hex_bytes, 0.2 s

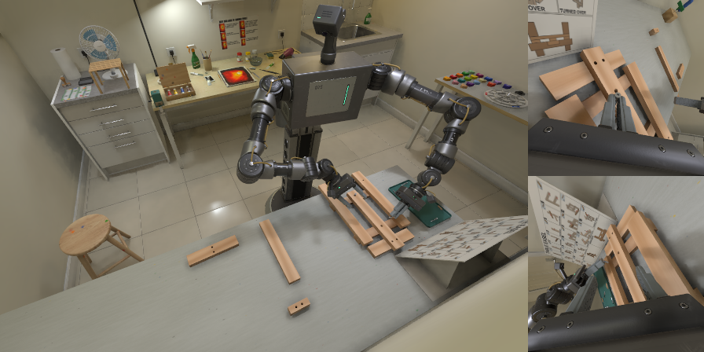R 382 828 632, 74 57 -36, -63 77 -7, 68. L 554 886 595, -63 63 -46, -78 -49 39, 5. Base. Camera 975, -1 73 69, 100 2 0

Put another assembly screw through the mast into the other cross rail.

80080080080080080060B88687488172E875BE1FFF800800800
